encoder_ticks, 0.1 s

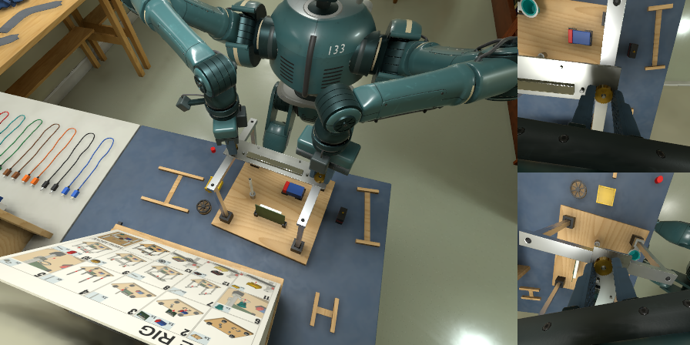R joints 138 29 -121 101 -50 81 124, 420 -120 260, 0 0 -100, -92 -40 0, 24. L joints 127 28 -109 94 -58 88 49, 442 103 260, 0 0 -100, 20 98 0, 24. Torso joints 344. Base. Camera 775 105 805, -47 -22 -86, -32 94 -6
3619,2375,674,3192,1480,2970,3454,24,3495,2363,812,3121,1391,3053,2605,24,344,0,0,2048

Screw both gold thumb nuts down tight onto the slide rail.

3633,2366,655,3192,1494,2958,3560,0,3495,2363,812,3121,1390,3053,2606,0,344,0,0,2048
